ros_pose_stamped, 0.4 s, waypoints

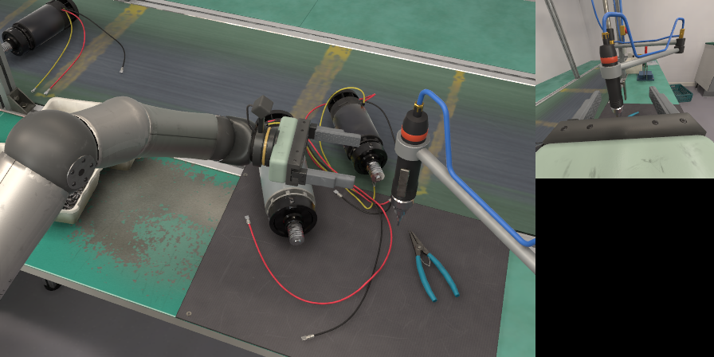R 695 -348 252, 20 -98 -7, -98 -20 0, 87. Base. Camera -70 -536 975, 66 28 -70, 38 -93 -2
pose: {position: {x: 0.6954, y: -0.3482, z: 0.2517}, orientation: {x: 0.565, y: -0.464, z: 0.529, w: 0.432}}
gripper: {position: 0.0871}
base: {forward: 0.0000, left: 0.0000, turn_left: 0.000}

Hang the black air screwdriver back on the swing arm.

finished: true
